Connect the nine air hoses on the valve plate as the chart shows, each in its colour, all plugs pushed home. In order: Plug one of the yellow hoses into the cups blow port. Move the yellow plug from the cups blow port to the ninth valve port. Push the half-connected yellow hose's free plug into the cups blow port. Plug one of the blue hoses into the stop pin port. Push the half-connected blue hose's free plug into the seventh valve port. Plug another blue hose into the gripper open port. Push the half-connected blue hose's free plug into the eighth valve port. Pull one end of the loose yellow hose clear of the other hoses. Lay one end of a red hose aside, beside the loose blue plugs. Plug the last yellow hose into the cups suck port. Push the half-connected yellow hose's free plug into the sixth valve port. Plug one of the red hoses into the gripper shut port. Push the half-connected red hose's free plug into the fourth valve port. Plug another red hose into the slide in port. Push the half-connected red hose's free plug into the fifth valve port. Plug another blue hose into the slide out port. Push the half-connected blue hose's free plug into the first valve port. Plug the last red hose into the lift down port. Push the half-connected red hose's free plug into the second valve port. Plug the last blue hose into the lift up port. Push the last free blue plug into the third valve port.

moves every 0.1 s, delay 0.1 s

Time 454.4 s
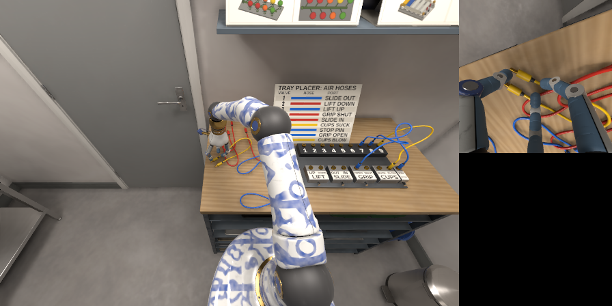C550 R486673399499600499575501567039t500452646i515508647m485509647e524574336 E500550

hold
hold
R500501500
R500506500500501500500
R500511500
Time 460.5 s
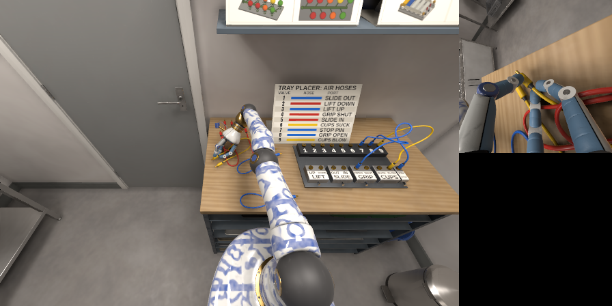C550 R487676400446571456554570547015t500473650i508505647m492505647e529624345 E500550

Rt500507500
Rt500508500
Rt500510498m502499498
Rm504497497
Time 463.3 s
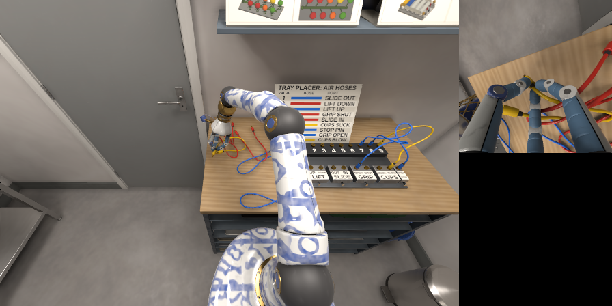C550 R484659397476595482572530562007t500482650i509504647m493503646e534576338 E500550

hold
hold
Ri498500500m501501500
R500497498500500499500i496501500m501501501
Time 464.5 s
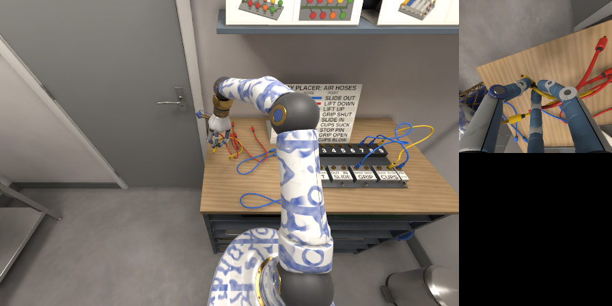C550 R486642388488599491573515567009t500484649i509507648m493506648e533556324 E500550

R503476484503497496500
R505477484503497496500e504482481
R507478483503497496500
R507478483502496497500
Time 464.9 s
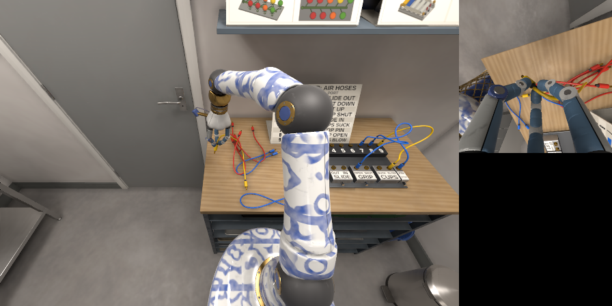C550 R488632382494600496571507570009t500484649i509507648m493505647e534548315 E500550

R507477483502496497500
R507478485502497497500
R506482488502497497500
R503487491
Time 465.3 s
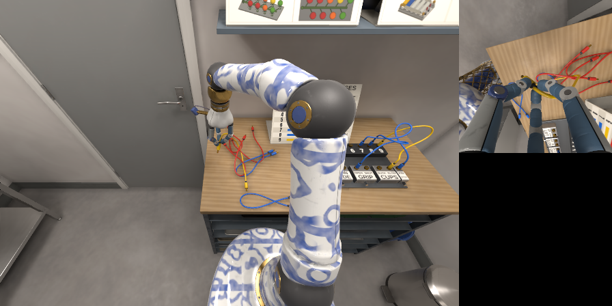C550 R491623375498600499567502574009t500484649i509507648m493505647e534541307 E500550

R501493496
hold
hold
R500500499500500499500
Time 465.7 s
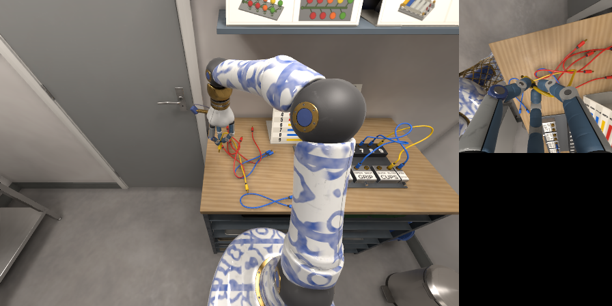C550 R491621373499600500567501575009t500484649i509507648m493505647e534541305 E500550

hold
R500499500
hold
R501496501
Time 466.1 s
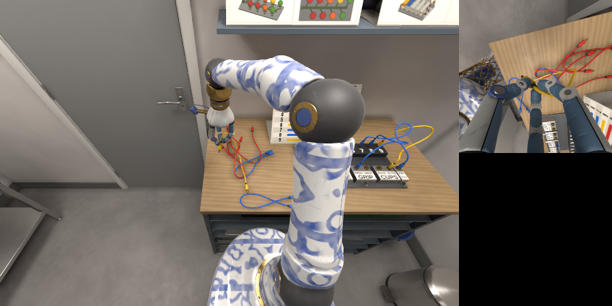C550 R491621373500600500567501575009t500484649i509507648m493505647e534541305 E500550

R503487505499501501500
R506478509499502502500
R507475512499502502500
R507474512498502502500
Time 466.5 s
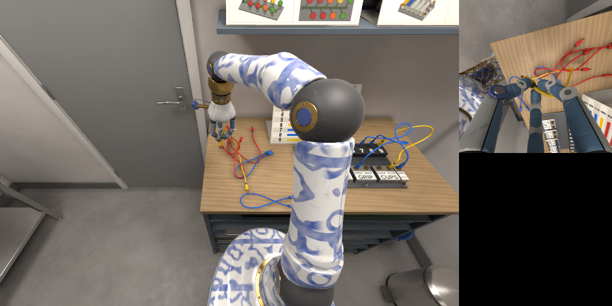C550 R493615376498600499568503573009t500484649i510507648m493505647e535541306 E500550

R508474512498502502500
R509474512498502502500
R509473512498503502500
R509473513498503502500
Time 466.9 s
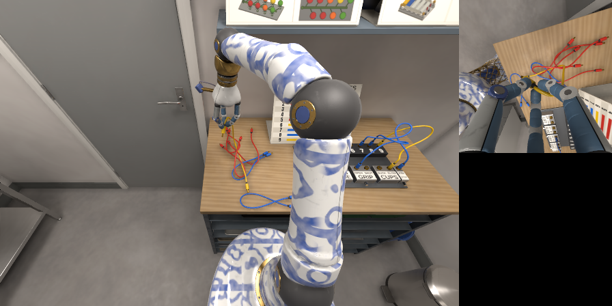C550 R496604381494600496570507571009t500484649i510507649m493505647e535544310 E500550

R510474514498503503500
R511475513498503503500
R512475513498504502500
R511476513498504502500
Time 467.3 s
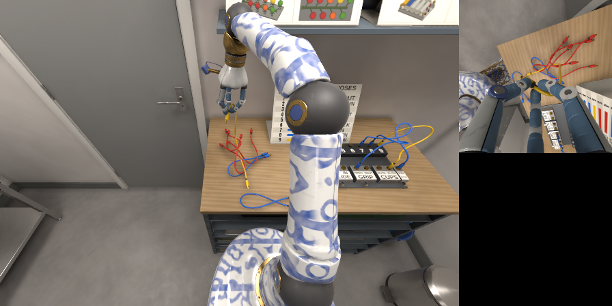C550 R501593387490599493573512568009t500484649i510507649m493504647e535549316 E500550

R509481510498503502500
R507488506498502501500
R503494502
hold
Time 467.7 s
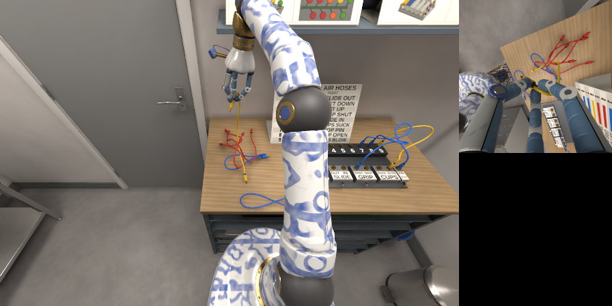C550 R504586390487599491575516564009t500484649i510507649m493504647e533554322 E500550

hold
hold
hold
hold
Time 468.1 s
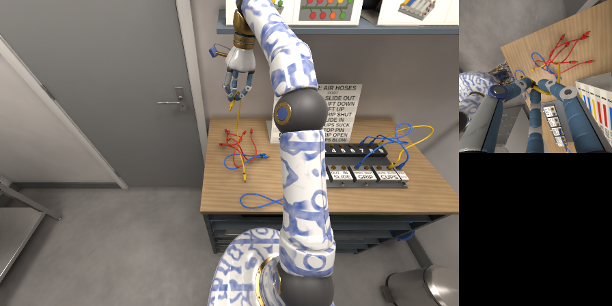C550 R504586390487599490575516564009t500484649i510507649m493504647e533554322 E500550

hold
hold
hold
hold
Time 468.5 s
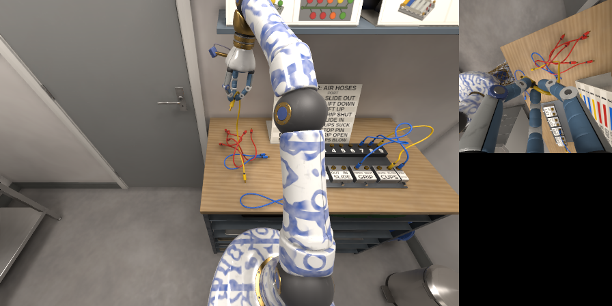C550 R504586390487599490575516564009t500484649i510507649m493504647e533554322 E500550

R501498499501499500500
R501493496503493499500
R502488491505487497500
R503485488506484496500
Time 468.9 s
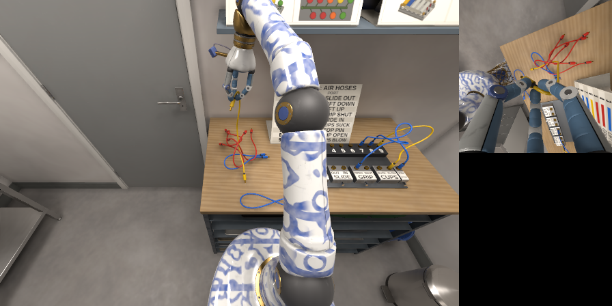C550 R504584389489599492571513569009t500484649i510507649m493504647e533552319 E500550

R504485488506483496500
R504485489506483496500
R503485488505483496500
R503485486505483496500
